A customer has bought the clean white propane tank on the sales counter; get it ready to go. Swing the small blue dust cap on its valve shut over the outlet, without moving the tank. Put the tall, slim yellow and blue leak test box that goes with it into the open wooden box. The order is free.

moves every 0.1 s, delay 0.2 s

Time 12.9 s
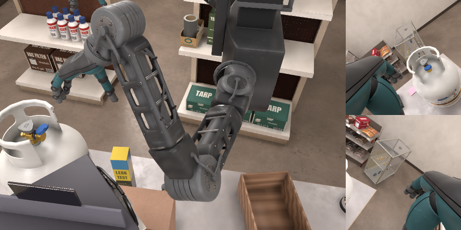C546 R430617486500600500402500519096t515488623i521606624m504606625r487607622e498606553 L449616381500600500598500481096t515512623i521394624m504394625r487393622e508643343

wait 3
R500501500e499497503 L500501500e507496497
Re498494505 Le513493494
Re497492506 Le517489493
Re497492506 Le518488493
Re497490506 Le521486493
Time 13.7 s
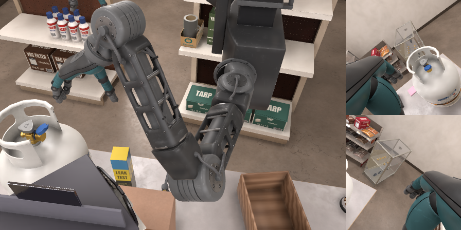C546 R430617486500600500402500519096t515488623i521606624m504606625r487607622e498604555 L449617381500600500598500481096t515512623i521394624m504394625r487393622e511641341

Re497489507 Le524483492
Re497488507 Le526480493
Re497488507 Le527478493
Re497488507 Le526478494
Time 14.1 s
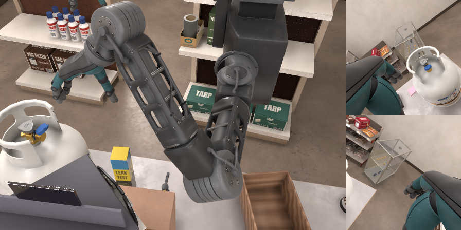C546 R430617486500600500402500519096t515488623i521606624m504606625r487607622e497599558 L449617381500600500598500481096t515512623i521394624m504394625r487393622e520635338

Re497488507 Le525477496
Re497487506 Le524477496
Re497487506 Le523476497
Re497487506 Le522476498
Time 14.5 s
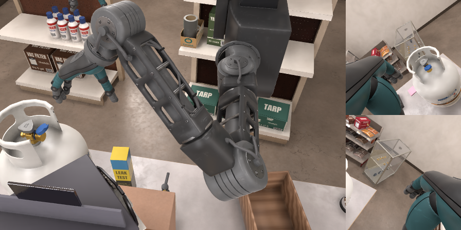C546 R430617486500600500402500519096t515488623i521606624m504606625r487607622e495594560 L449617381500600500598500481096t515512623i521394624m504394625r487393622e530625336

Re497487505 Le521475499
Re497487505 Le519476499
Re497487505 Le518476500
Re497488504 L500499500e515478500
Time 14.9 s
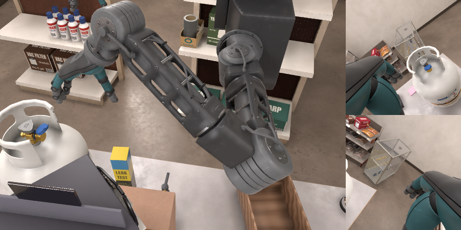C546 R430618486500600500402500519096t515488623i521606624m504606625r487607622e494589562 L449617381500600500598500481096t515512623i521394624m504394625r487393622e538616335

R500500500e498490503 Le512482500
Re499493502 Le508487500
R500499500e499495501 Le505491500
Re499497501
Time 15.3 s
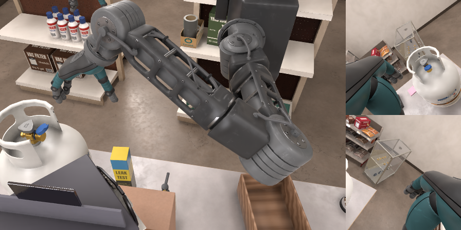C546 R430617486500600500402500519096t515488623i521606624m504606625r487607622e493585564 L449617381500600500598500481096t515512623i521394624m504394625r487393622e543608335

hold
hold
hold
hold
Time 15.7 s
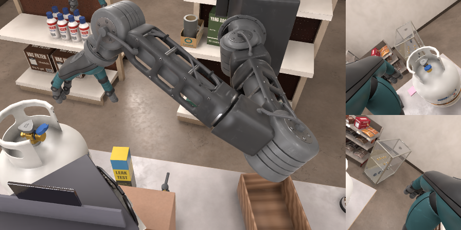C546 R430617486500600500402500519096t515488623i521606624m504606625r487607622e493584564 L449617381500600500598500481096t515512623i521394624m504394625r487393622e544607335

Lt504498501i500498499
Lt530479502i501490496m500493499r500498499
Lt555449491i503474485m500482496r499488496
Lt555422471i505467477m500468489r497480491
Lt521411454i505472477m500463480r496468480
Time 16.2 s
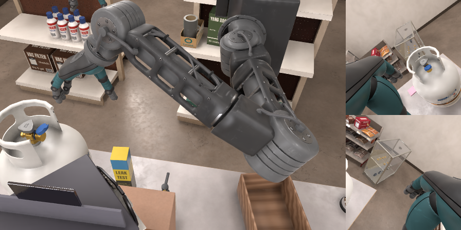C546 R430617486500600500402500519096t515488623i521606624m504606625r487607622e493584564 L449616381500600500598500481092t546493625i522385620m504386624r487389620e544607335

Lt490432460i503483483m500476485r496476482
Lt479463478i501492491m500489491
Lt486487494i501497497m501496496r499499499
Lt493500504i501506506m500519513r500509508
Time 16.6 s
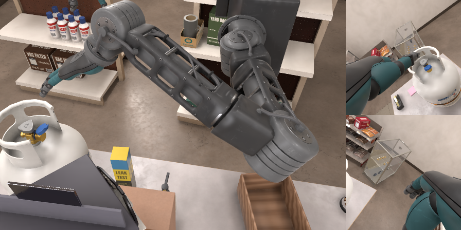C546 R430617486500600500402500519096t515488623i521606624m504606625r487607622e493584564 L449616381500600500598500481032t565402577i526359601m504351606r483359601e544607335

Lt491509512i502515513m501570519r503549522
Lt484516516i502525518m501604486r506593499
Lt477518512i502518512m501584447r507590457
Lt481513506i501511506m501540445r505552440
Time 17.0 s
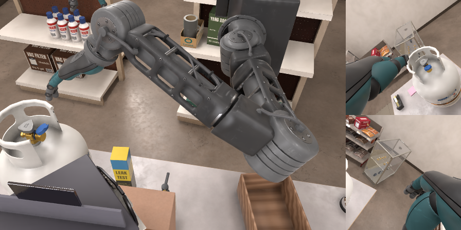C546 R430617486500600500402500519096t515488623i521606624m504606625r487607622e493584564 L449616381500600500598500481000t552408588i528374613m505420623r485410622e544607335

Lt489507503i500509504r502513459
Lt497503501m500501493r500500486
Lt500502501m500500494r500499494
Lt500502500r500499496
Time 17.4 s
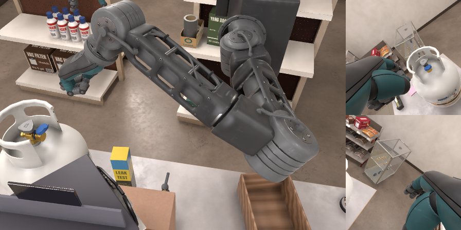C546 R430617486500600500402500519096t515488623i521606624m504606625r487607622e493584564 L449616381500600500598500481000t533420595i529389621m505460568r490463562e544607335

L498500501
L496501503499501501500
L492502505498501501500
L489503507497502502500e490498500
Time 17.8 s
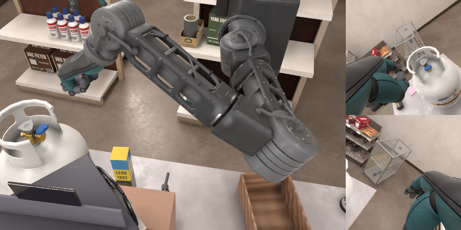C546 R430617486500600500402500519096t515488623i521606624m504606625r487607622e493584564 L448617382499600499598501480000t533422595i529390622m506460564r490462559e543607335

L484504510496503502500e485496500
L482506512496503503500e482497501
L478507515496504504500e479499501
L477509517496505505500e478500502
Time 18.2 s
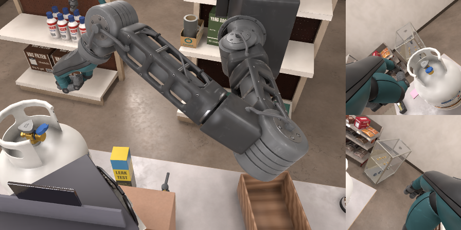C546 R430617486500600500402500519096t515488623i521606624m504606625r487607622e493584564 L442618385497600495597502477000t533422595i529390622m506460564r490462559e537606336

L475511520496505505500e475504502
L474513523497505505500e473507503
L473516526498506506500e472511504
L473518527499507507500
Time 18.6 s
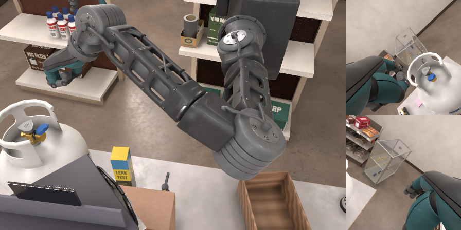C546 R430617486500600500402500519096t515488623i521606624m504606625r487607622e493584564 L433622393490599490595507471000t533422595i529390622m506460564r490462559e527607337

L474520528501507507500
Re500500500 L475522528502506507500e475522506
L476523527503505507500e478527508
L479526525504504506500e482532507
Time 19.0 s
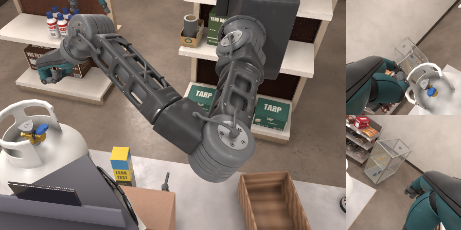C546 R430617486500600500402500519096t515488623i521606624m504606625r487607622e493584564 L422630404480598492591515462000t533422595i529390622m506460564r490462559e516614339

L480526522505503507500e485534509
L483527519505502506500e489535509
L485529515506500506500e495537509
L487529510506499506500e500538509
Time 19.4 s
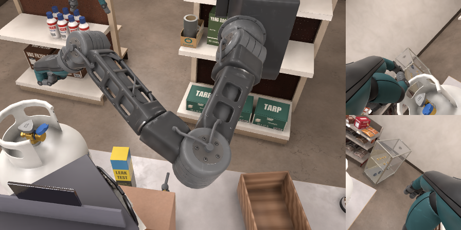C546 R430617486500600500402500519096t515488623i521606624m504606625r487607622e493584564 L413640413472596499588525460000t533422595i529390622m506460564r490462559e510628342

L489530505507498505500e505538509
L491529500506497504500e509536509
L494529496506495504500e513534509
L496529492505495504500e516532509
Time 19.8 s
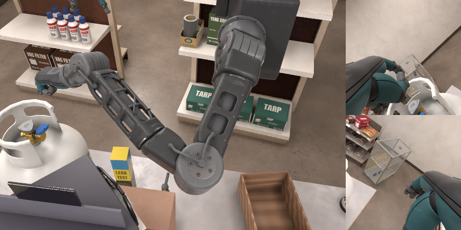C546 R430617486500600500402500519096t515488623i521606624m504606625r487607622e493584564 L409652416466594507587534464000t533422595i529390622m506460564r490462559e511643346

L498528489504494503500e518530508
L499526486503494502500e518526508
L501524486502494502500e518522507
L502522485502494501500e518518506
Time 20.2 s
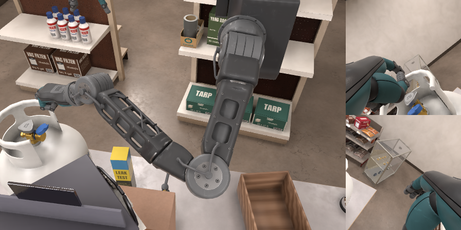C546 R430617486500600500402500519096t515488623i521606624m504606625r487607622e493584564 L407663412461592510588540474000t533422595i529390622m506460564r490462559e518655349

L502520486501495501500e516515505
L502516488501496501500
L503513490500497501500
L502508493500497500500
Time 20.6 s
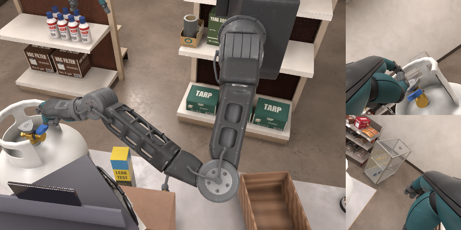C546 R430617486500600500402500519096t515488623i521606624m504606625r487607622e493584564 L408671407459591509589542481000t533422595i529390622m506460564r490462559e524661351

L501505496
hold
hold
hold
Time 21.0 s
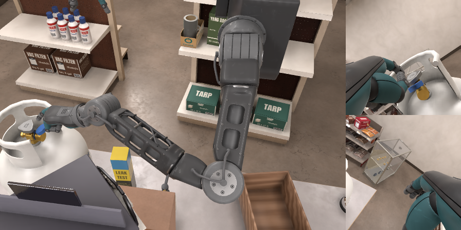C546 R430617486500600500402500519096t515488623i521606624m504606625r487607622e493584564 L408673405459591508589542483000t533422595i529390622m506460564r490462559e526662352

Le501506504
Le502518514
Le502528523
Le501532529
Le500532532
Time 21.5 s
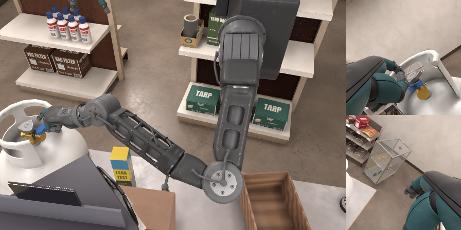C546 R430617486500600500402500519096t515488623i521606624m504606625r487607622e493584564 L409673405459591508589542483000t533422595i529390622m506460564r490462559e527668356

Le499530534
Le498528536
Le497526538
Le496524540
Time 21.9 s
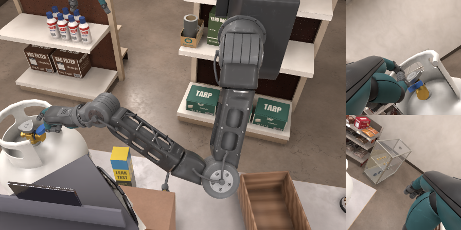C546 R430617486500600500402500519096t515488623i521606624m504606625r487607622e493584564 L408673405459591508589542483000t533422595i529390622m506460564r490462559e527680370

Le495521540
Le494518541
Le493515540
Le495509528
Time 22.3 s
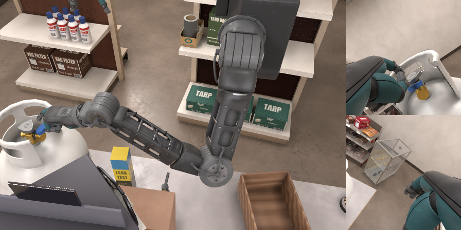C546 R430617486500600500402500519096t515488623i521606624m504606625r487607622e493584564 L408673405459591508589542483000t533422595i529390622m506460564r490462559e525689386

hold
hold
hold
hold
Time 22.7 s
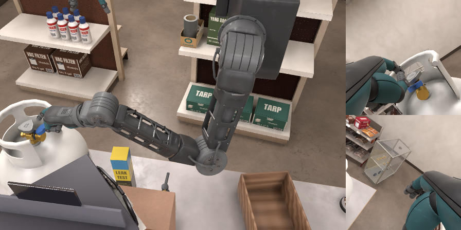C546 R430617486500600500402500519096t515488623i521606624m504606625r487607622e493584564 L408673405459591508589542483000t533422595i529390622m506460564r490462559e523691393

L498508501
L496515502
L496521502
L496520502
L499518501
